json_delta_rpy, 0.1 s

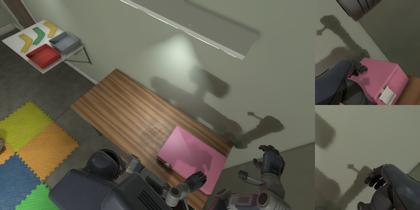R 518 -296 477, 51 4 -86, 86 7 51, 44, tips 15 17 124, 21 76 125, 4 77 125, -13 77 122, -27 79 109. L 326 -196 120, 33 -18 -93, -82 44 -37, 95, tips 16 6 125, 21 -103 125, 4 -105 125, -13 -105 122, -28 -102 103. Base. Camera 113 18 1161, 43 25 -87, 58 -81 6

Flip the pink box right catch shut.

{"right": {"grip": 0.47}, "left": {"position": {"x": -0.7, "y": 8.6, "z": 2.7}, "rotation": {"roll": -0.4, "pitch": -0.8, "yaw": -0.1}, "grip": 0.93, "index": {"index_x": -0.1, "index_y": -1.6, "index_z": -0.2}, "middle": {"middle_x": 0.0, "middle_y": 2.4, "middle_z": 0.4}, "ring": {"ring_x": 0.1, "ring_y": 1.4, "ring_z": -0.9}}}
